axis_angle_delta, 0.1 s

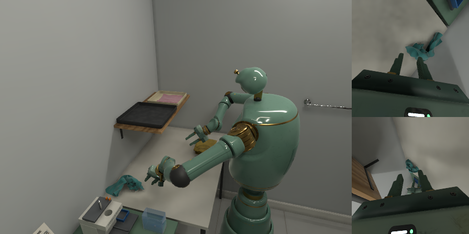R 453 -20 217, 67 51 -54, -55 -14 -82, 40. L 539 322 99, 61 9 -78, 69 42 59, 37. Base. Camera -152 1092 1010, 48 -76 -43, -85 -52 -3

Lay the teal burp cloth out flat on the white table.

right position: 0.0 0.0 0.0
left position: 0.1 0.6 -0.4; rotation: -0.74 -0.21 0.64 7.8
base: 0.0 0.0 0.0
